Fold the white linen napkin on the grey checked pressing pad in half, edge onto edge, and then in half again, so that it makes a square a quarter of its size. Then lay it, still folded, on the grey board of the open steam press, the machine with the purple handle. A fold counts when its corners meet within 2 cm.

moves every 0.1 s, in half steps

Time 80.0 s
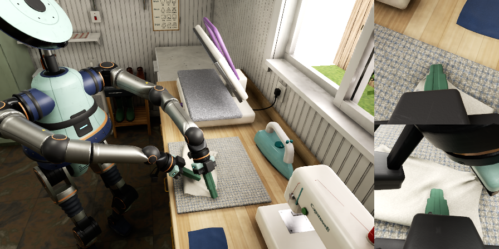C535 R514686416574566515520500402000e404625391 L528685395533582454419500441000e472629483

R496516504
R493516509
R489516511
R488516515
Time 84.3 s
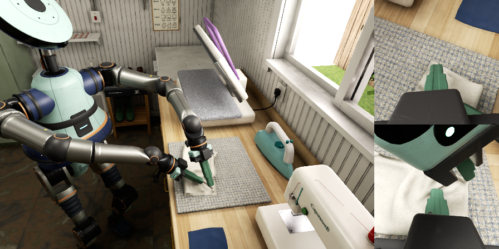C535 R516686412575566510513500401000e405625392 L525677402532584455418500442000e478624494

L505520493
L507538491
L505542491
L504534496
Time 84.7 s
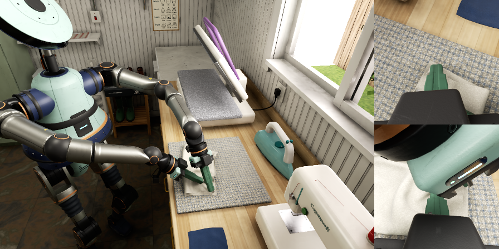C535 R517686412575565510513500401000e405625392 L525684400531584455418500442000e477627492

L504526498
L504520500
L506518497
L508518495
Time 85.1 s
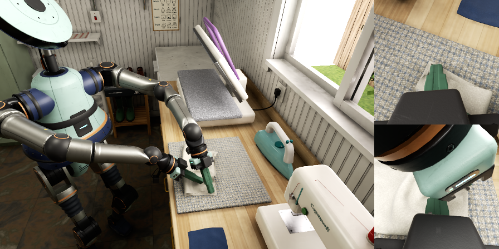C535 R516686412575565509513500401000e405625393 L526685400532583455418500442000e476629491

L509518493
L511518491
L513518487
L513518487
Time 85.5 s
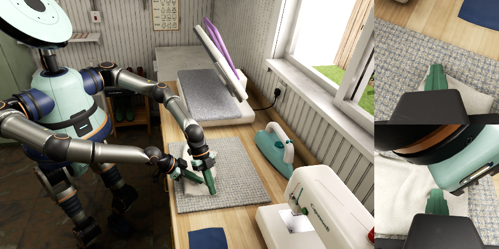C535 R517686412575565509513499401000e405626393 L527685398532583455418500442000e475629488

L509518491
hold
hold
L507518493
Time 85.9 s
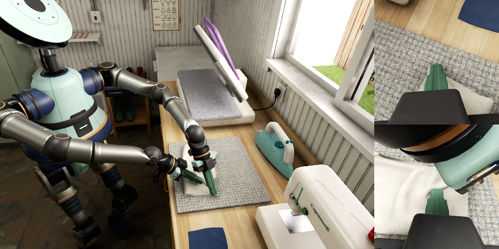C535 R517686412575565509513499401000e405626393 L528685398532583455418500442000e474629486

L511518491
L511518489
L511516489
L511516489
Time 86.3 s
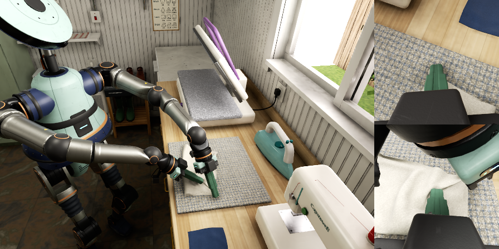C535 R517686412575565509513500401000e405625393 L530685395532584455418500442000e471629481

L511516489
hold
hold
hold
R496520502 L504516498
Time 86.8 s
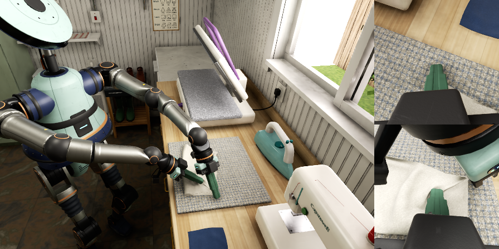C535 R517686412575565509513499401000e405626393 L530685395532584455419500442000e468629477

R492520505 L504518498
R491520507
R489520509
R489520509
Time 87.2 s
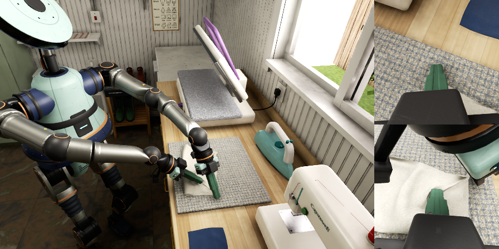C535 R516686412576565509512499401000e405625392 L530685394532584455419500442000e468629477

R487520511e500490500
R485520512
R485520514
R485520514
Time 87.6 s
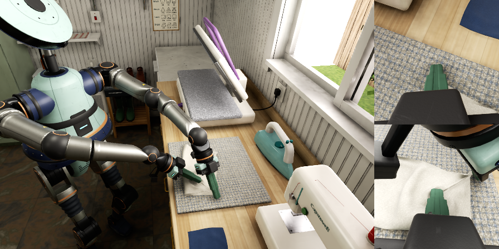C535 R515686413576565508512499401000e405622392 L530685394532584455419500442000e468629477

R486520516
R489520511
hold
hold
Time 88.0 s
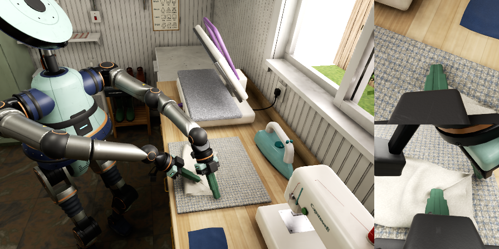C535 R514686414576565508512499401000e405621391 L530685394532584455419500442000e468629477

R491522511
R489524511
R487524513
R487524513
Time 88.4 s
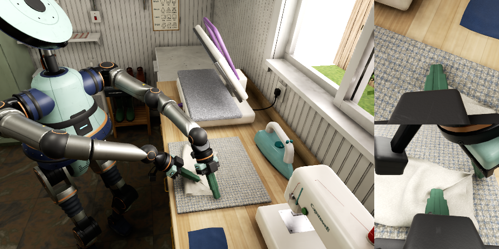C535 R513686414576565508512499401000e405621391 L530685394532584455419500442000e468629477

R485524514
R485524514
R484526516
R484524516
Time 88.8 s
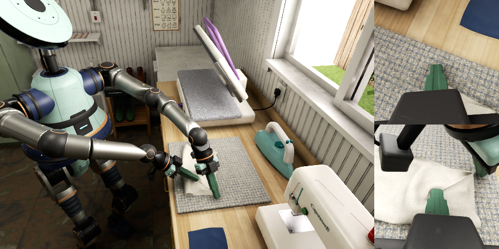C535 R512686415576564508512498401000e404620391 L530685394532584455419500442000e468629477

R482524518503498508500
R480526518
hold
hold
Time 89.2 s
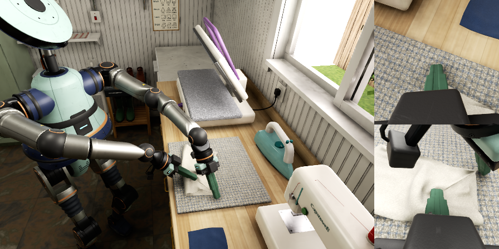C535 R511686416576564508512499401000e404619390 L530685394532584455419500442000e468629477

R489526511
hold
R491524509
R502518500
R511512491
R518506484
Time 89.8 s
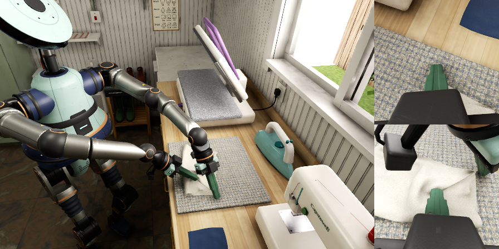C535 R512686415575565509513500401000e404620391 L530685394532584455419500442000e468630477

R518496482
R509478487
R497460490
R478456484 L500516502
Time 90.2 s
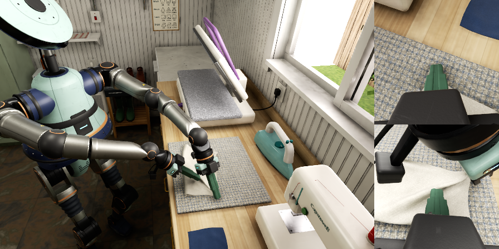C535 R513681413574567510513500401000e404619390 L531685394532583455419500442000e468629477

R461462476 L498512502
R444470468 L498504502
R432472463 L496496502
R430476463e444452450 L494486503
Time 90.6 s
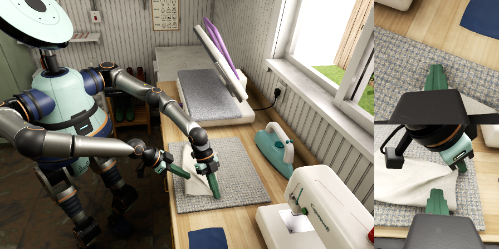C535 R502673406574567509513500401000e395608379 L530685394532584455418500442000e469629479

R440482468 L495476507
R459490478 L490468521
R474494487 L482462540e544468576
R485498494 L480468542
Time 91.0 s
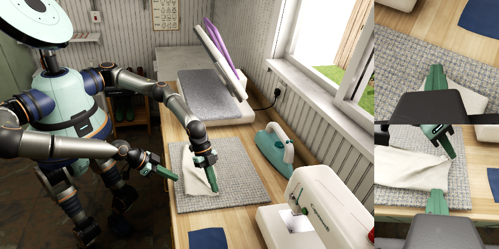C535 R493670401574567510513500401000e386603373 L528678399532584455419500442000e475625489

L489484525
R498500498 L497496506
hold
L500500500
